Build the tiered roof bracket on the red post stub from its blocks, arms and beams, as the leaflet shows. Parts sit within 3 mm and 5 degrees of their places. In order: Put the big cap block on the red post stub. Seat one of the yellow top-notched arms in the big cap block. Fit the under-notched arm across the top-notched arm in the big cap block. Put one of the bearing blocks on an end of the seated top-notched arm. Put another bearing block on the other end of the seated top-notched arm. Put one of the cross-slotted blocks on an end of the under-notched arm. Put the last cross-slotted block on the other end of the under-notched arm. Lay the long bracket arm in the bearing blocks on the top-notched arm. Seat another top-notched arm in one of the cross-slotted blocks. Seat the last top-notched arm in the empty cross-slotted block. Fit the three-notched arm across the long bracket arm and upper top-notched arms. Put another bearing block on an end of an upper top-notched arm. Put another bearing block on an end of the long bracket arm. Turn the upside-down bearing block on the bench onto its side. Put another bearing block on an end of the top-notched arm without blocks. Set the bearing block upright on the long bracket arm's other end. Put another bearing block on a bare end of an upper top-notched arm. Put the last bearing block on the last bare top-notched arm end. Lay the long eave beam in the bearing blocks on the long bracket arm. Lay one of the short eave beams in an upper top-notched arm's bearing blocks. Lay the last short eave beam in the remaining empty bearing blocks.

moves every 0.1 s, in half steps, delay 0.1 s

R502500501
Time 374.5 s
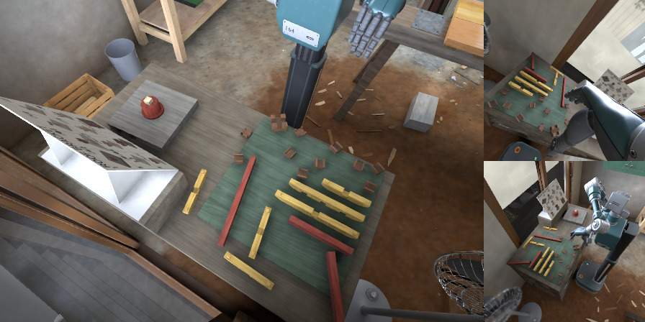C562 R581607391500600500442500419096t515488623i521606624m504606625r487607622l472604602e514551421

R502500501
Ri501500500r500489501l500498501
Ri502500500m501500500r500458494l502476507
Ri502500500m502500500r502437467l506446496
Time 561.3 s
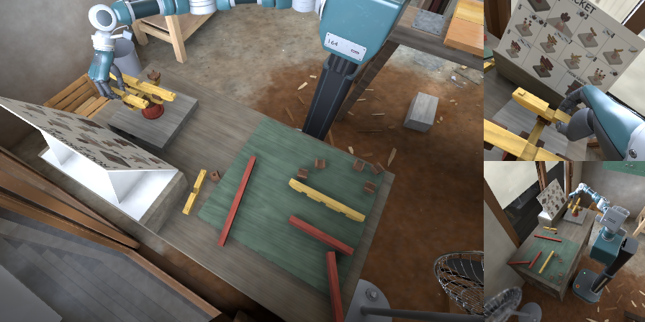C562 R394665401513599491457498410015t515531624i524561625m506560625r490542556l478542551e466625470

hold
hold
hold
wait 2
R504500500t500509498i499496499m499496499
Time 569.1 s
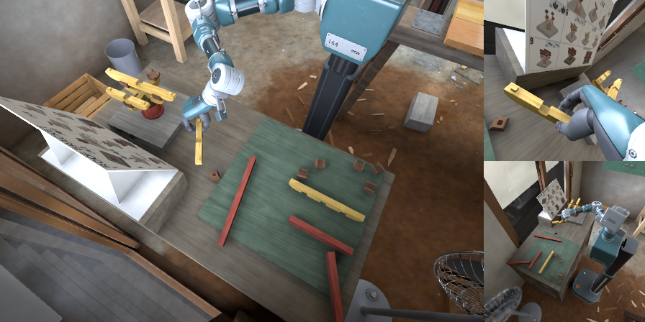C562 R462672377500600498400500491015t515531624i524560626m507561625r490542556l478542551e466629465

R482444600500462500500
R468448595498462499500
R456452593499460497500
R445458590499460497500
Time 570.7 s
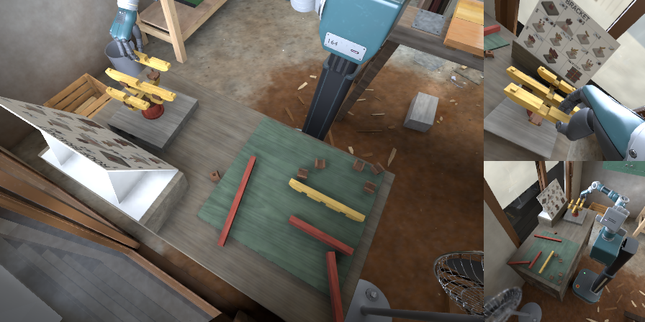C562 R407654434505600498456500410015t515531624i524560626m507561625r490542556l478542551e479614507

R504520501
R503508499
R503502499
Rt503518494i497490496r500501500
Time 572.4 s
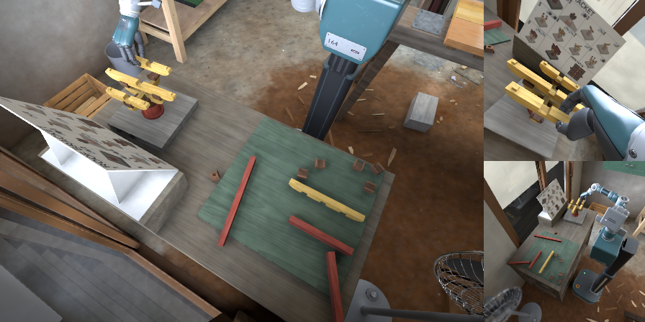C562 R407659434505600498456500410015t515531624i523560625m507561626r490543556l478542551e478614507

R500512500
R502512501
R504506501
R504502501
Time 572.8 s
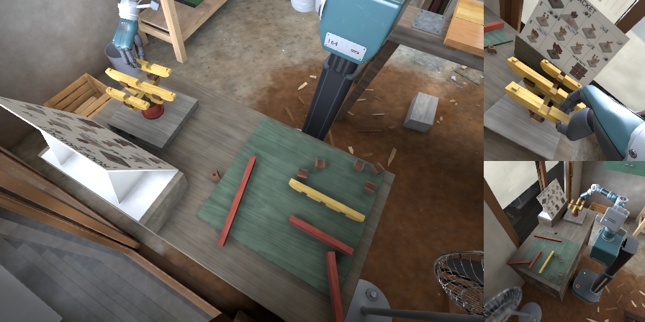C562 R406661434507600497457500410015t515531624i523560625m507561626r490543556l478542551e478614506

hold
hold
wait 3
R503498497500504504500
R503500497500506506500
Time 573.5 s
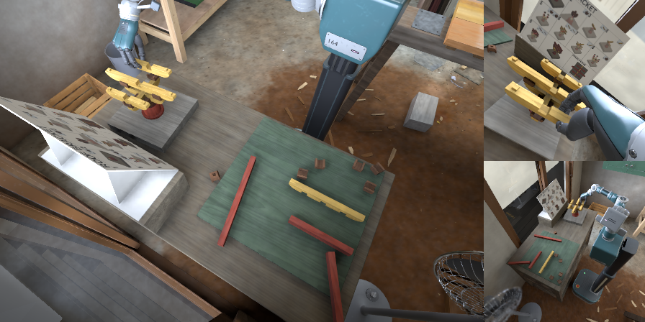C562 R406662434507600497457500410015t515531624i523560625m507561626r490543556l478542551e478614506

R504500500
R504500501
hold
hold
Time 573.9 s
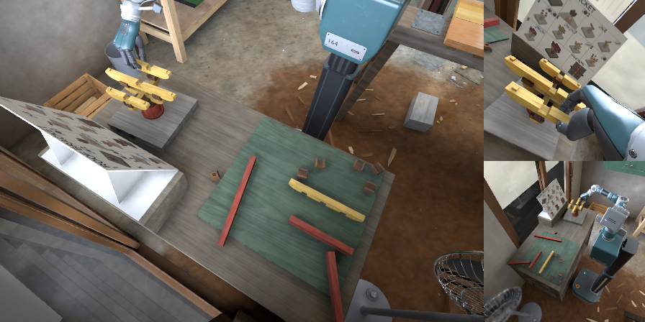C562 R406662434504600497455499411015t515531624i523560625m507561626r490543556l478542551e479614507

R504500500
hold
hold
hold
R504500501502502501500
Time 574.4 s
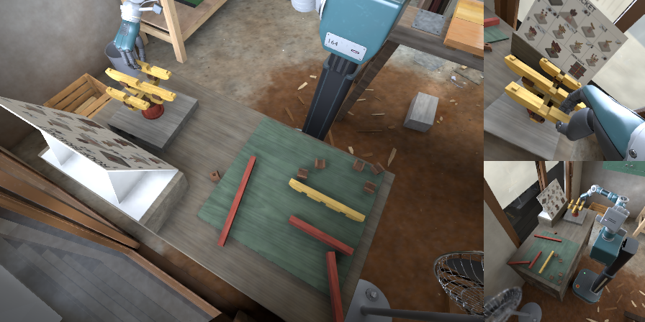C562 R406662433504600497455499411015t515531624i523560625m507561626r490543556l478542551e479614507

R504504501
R504506501
R502506501
Rt502518494i499491497m499492497
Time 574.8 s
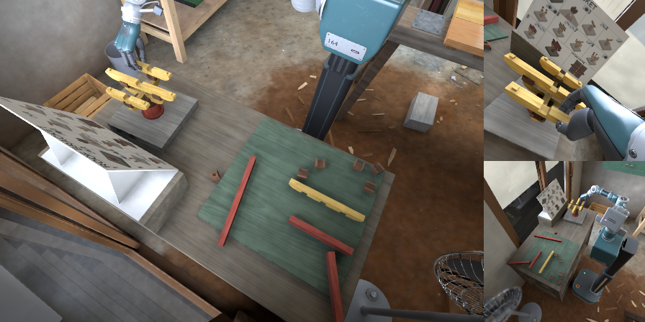C562 R406664434504600498454500411015t515531624i523560625m507561626r490543556l478542551e479614507

hold
hold
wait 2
R504500501
R506502502
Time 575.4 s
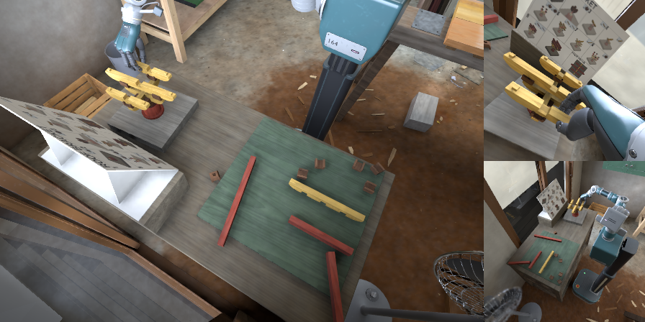C562 R406664434504600498454500411015t515531624i523561626m507561626r490543556l478542551e479614507

R506502500499500502500
R504500500
hold
hold
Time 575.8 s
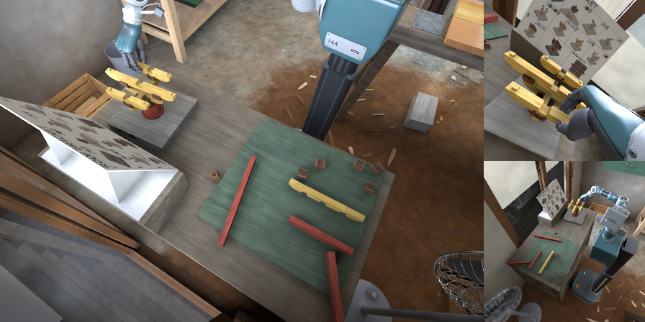C562 R406665434503600498454499411015t515531624i523561626m507561626r490543556l478542551e479614508

R504498500
hold
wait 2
R506496502498500499500
hold
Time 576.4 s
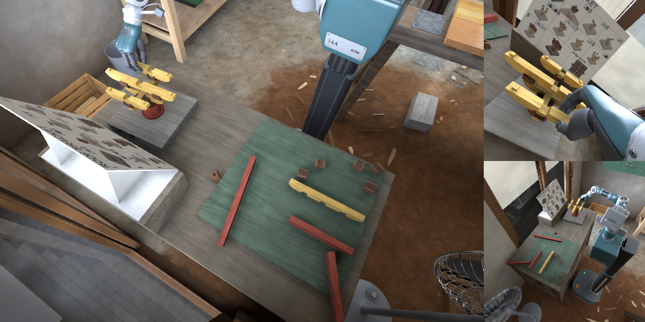C562 R407665434503600497454499411015t515531624i523561626m507561626r490543556l478542551e479614508

R504498500
hold
hold
hold
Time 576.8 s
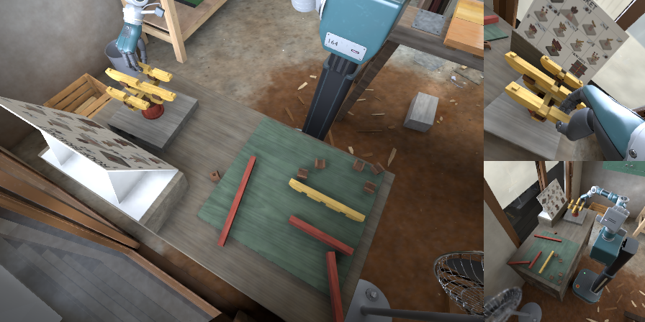C562 R407665434503600497454499411015t515531624i523561626m507561626r490543556l478542551e479614508

hold
hold
R502498501500498500500
hold
hold
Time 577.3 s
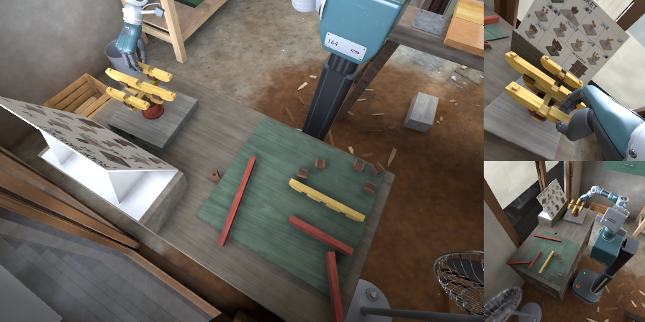C562 R406665434504600497455499411015t515531624i523561626m507561626r490543556l478542551e479614508

hold
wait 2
R504500501t501509498i500495499m500496499
Rt499500500i500499500m500499500
Rt500499500i500501500m500501500
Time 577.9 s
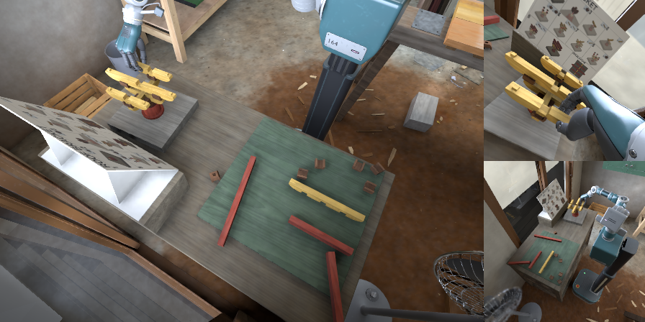C562 R406665434504600497455499411016t515530625i524561626m507561626r490543556l478542551e479614508

R503496499t500499500i499502500m500502500
Rt500499500i500503500m500503500
R504492500t500498500i500503500m500503500
R504470501t500493499i500508499m500508499r500500503l501498502
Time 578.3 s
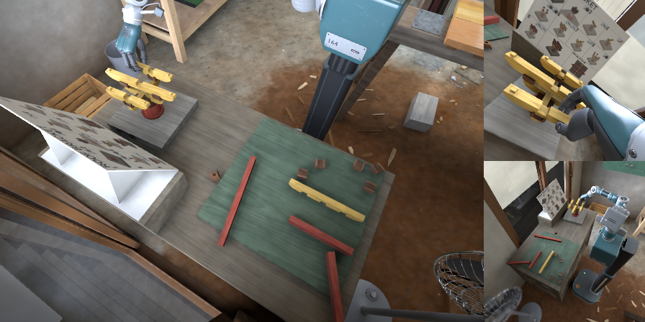C562 R406665434504600497455499411020t514528625i523564626m507564626r490543556l478542551e479614507

R506448500t501489499i500511499m500511499r500499504l500499502
R516452491t501492500r500498507l500499504
R533468480i500505500l500499503
R562480459502502501500r500501503l501498504
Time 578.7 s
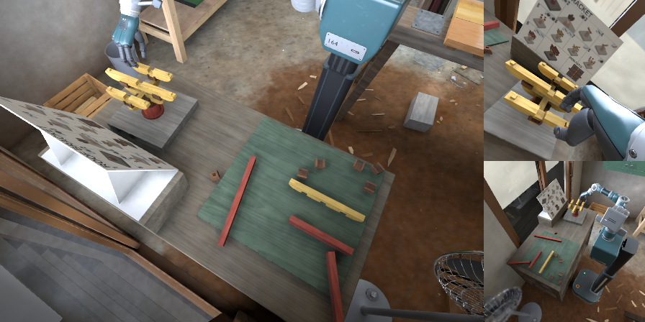C562 R408657433504600497455499411041t515519624i524574625m507575625r490541562l478541554e480613508

R589484440r500500502l501499503
R606490429r500500502l501499504
R610494424l500500502
R610496424500500500500r500499501l500500502
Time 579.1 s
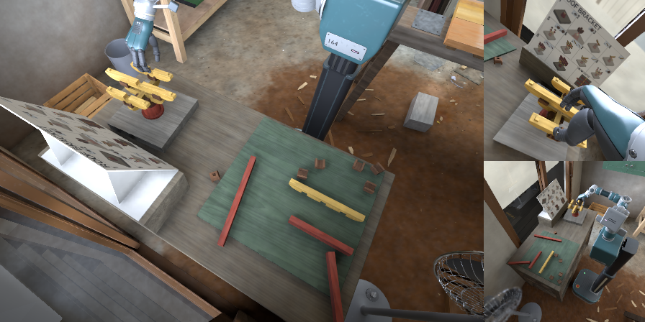C562 R430654418503600498454499411042t515518625i523575625m507575625r490541565l479539559e481611511

R610498424500502500500r500499501
R612502425
R613504423
R612506425500500500500
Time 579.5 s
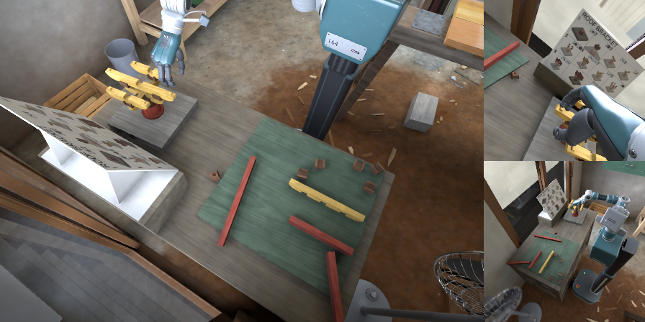C562 R450654403502600498453499412042t515518625i523575625m507575625r490540566l478539560e477615505

R610508424502502501500
R610514424e463532418
R610518424
R607520425
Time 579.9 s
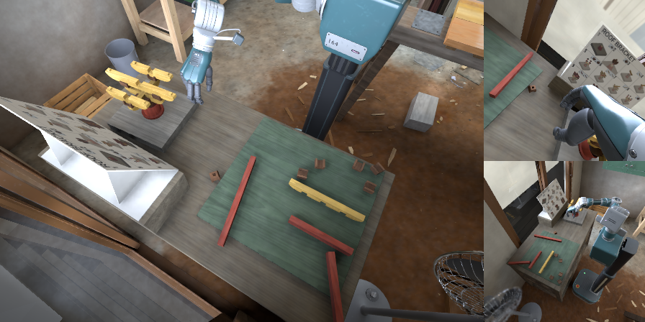C562 R473657387502600499452500412042t515518625i523575625m507575625r490540566l478539560e469622487

R607524425500502500500
R607528427
R609528428
R609530428502502501500e510538365
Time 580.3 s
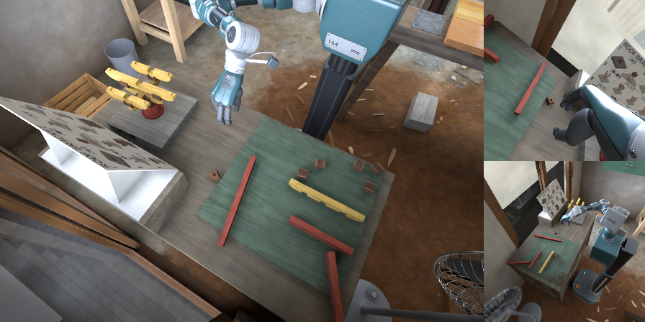C562 R496662371502600499451500413042t515518625i523575625m507575625r490540566l478539560e466632460

R607532427e520532367
R604534428e536532370
R602538429499500502500e545536380
R601542431e555534388
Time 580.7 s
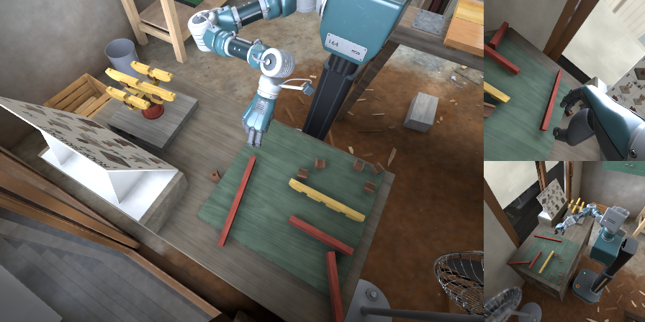C562 R521671353501600500450500413042t515518625i523575625m507575625r490540566l478539560e474639431

R600544433500502500500e562532397
R603544432e571530403
R605546431e580528406
R605548433499500502500e586526415
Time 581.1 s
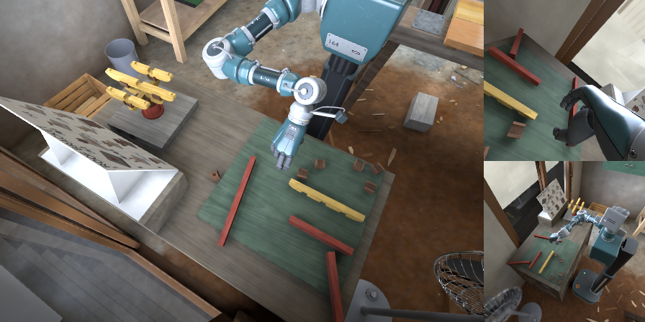C562 R539679340501600500450501414042t515518625i523575625m507575625r490540566l478539560e489646410

R601546437e588524426
R584542448e576520445
R559540462500500500500
R529542481
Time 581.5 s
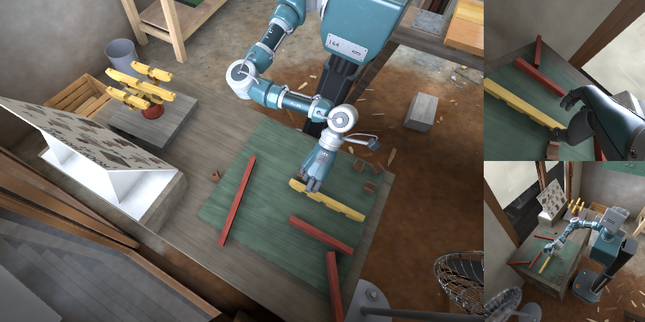C562 R560690326500600501449501414042t515518625i523575625m507575625r490540566l478539560e505650397

R508542495
R499528502
hold
hold
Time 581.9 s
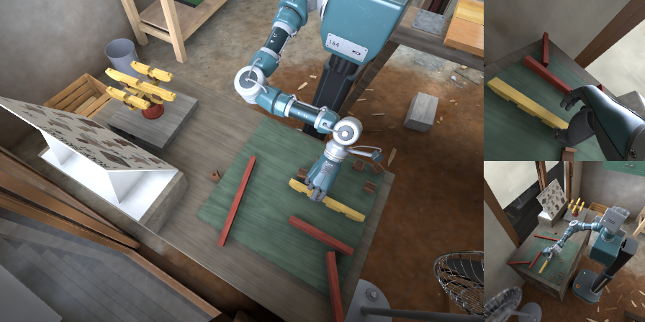C562 R561696326500600501449501414042t515518625i523575625m507575625r490540566l478539560e507653398

hold
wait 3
R499500502
hold
hold
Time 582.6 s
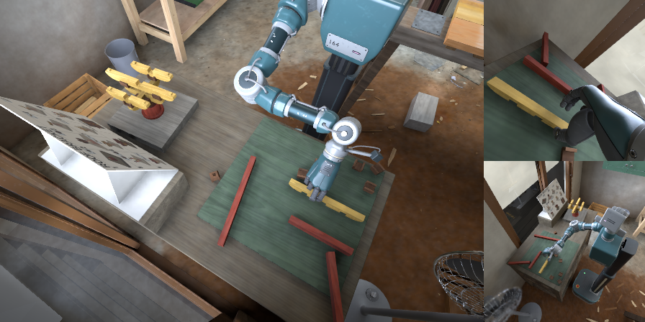C562 R560696326500600501449501414042t515518625i523575625m507575625r490540566l478539560e506653398

hold
R500520500499502502500
R500542500
R502548501e506516507
R503542503e504512506
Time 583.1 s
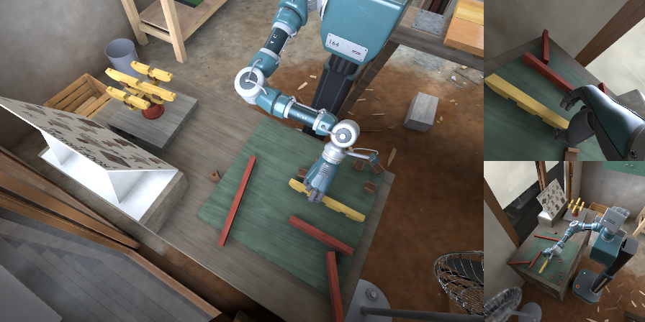C562 R560702326500600500449500414042t515518625i523575625m507575625r490540566l478539560e507656399

R501524503
R501508503
R502500501
hold
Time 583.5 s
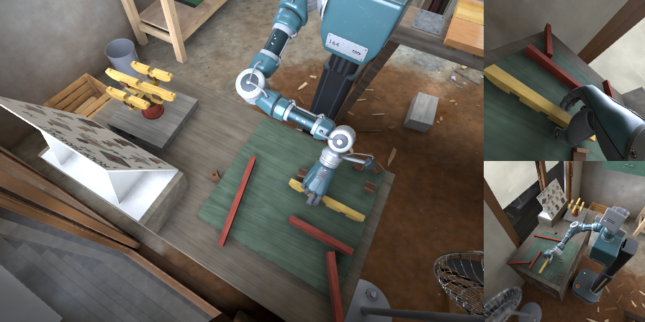C562 R560706326500600500449500414042t515518625i523575625m507575625r490540566l478539560e508657400

Rt500503500i500498500m500497500
Rt500509500i500492500m500491500
Rt500512500i500489500m500488500
Rt500512500i500489500m500488500
Rt500508500i500491500m500495500
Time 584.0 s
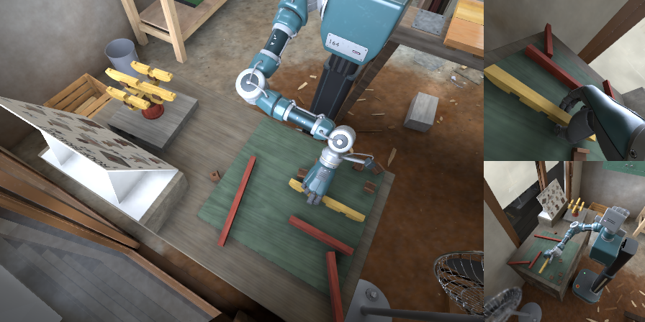C562 R560706326500600500449500414023t515528625i524566625m507565625r490540566l478539560e508657400

Rt500504499i500498500m499498499r500500499l501500499
Rt501510496i499497498m499495497r500500497l501500497
Rt501516494i499495497m499492496
Ri499494498r500500497l501500497
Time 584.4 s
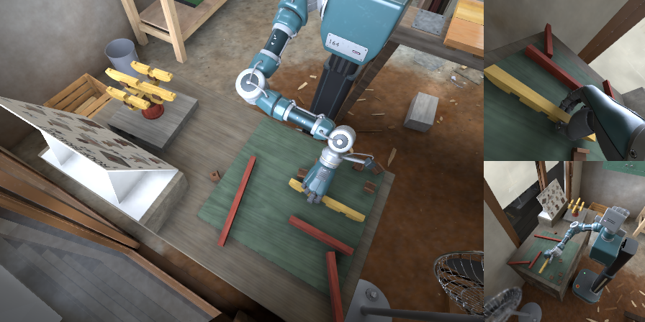C562 R560706326500600500449500414016t515532624i523563625m506562625r490540564l479539558e508657400

Ri499493498m500492497r500500497l501500497
R502496501i499492498
R502486501r500500497l500500498
R501474503r500501497l500500498
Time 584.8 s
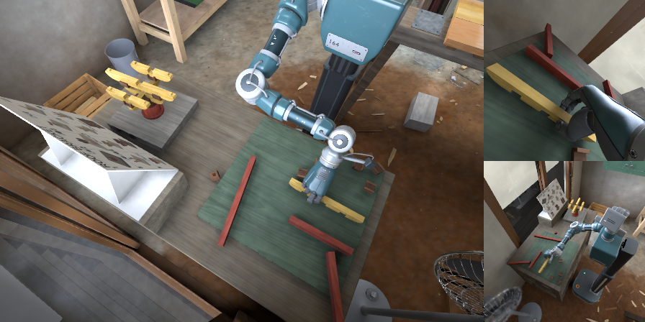C562 R560706326500600500449500414015t516532624i523563625m506562625r490540561l479539555e508656399

R501462503
R499456502r500501498l500501498
R491452507500502500500
R477452517500508500500
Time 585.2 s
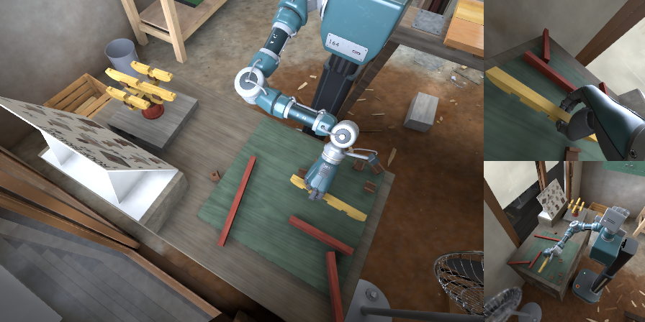C562 R560698326500600500448500414015t515532624i523562625m506562625r490541558l479540552e506653399

R451448535500516500500r500501499l500501499e459478519
R426444549500522500500e442478534
R410444558500526500500e436482546
R405444560500526500500r499501499l500501499e435482553
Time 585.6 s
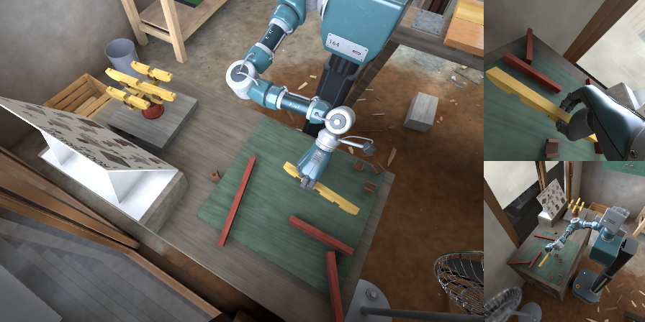C562 R547686334500600500438500422015t515532624i523562625m506562625r490541557l478541551e495649405

R404446562500528500500e438480558
R404448562501528498500e434462561
R405450560500528500500e429426559
R405448558500528500500e427396562
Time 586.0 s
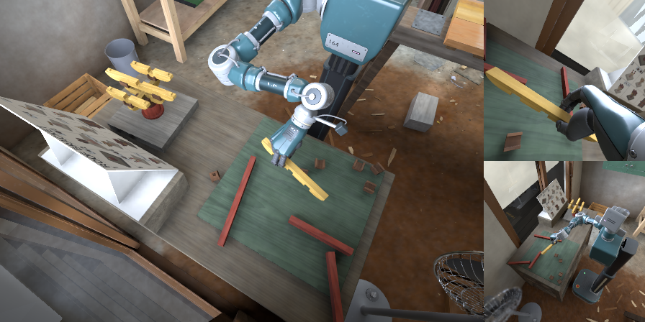C562 R526675347501600499424500436015t515532624i523562625m506562625r490542556l478542551e481640418

R406448563500528500500e435384571
R404450566500528500500e444400586
R404456568501530498500e458438593
R404458566501530498500
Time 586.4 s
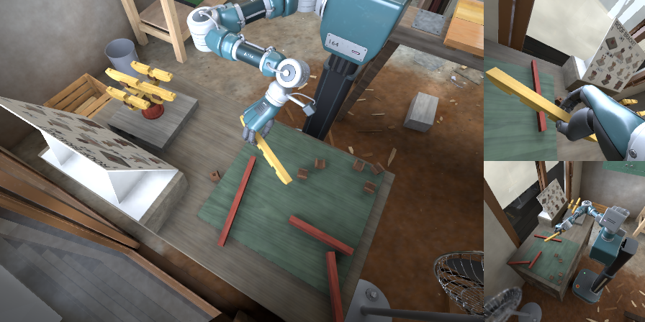C562 R505665361501600498412500453015t515532624i523562625m506562625r490542556l478542551e469621436

R405460565500530500500
R406462563500528500500
R405468565500528500500e491482591
R400472567499530502500e495480592
